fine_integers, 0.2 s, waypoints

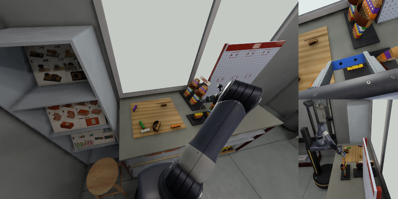R 519 -458 268, 62 1 -79, 1 -100 0, 73. Base. Head -12 43. Camera 22 135 843, 72 -15 -68, -20 -98 0
51856,-45828,26824,-29659,-174,-10205,7294,0,0,0,-2048,7493

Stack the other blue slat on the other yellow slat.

51832,-45775,25951,-29664,-173,-10206,6233,0,3,0,-2044,7494
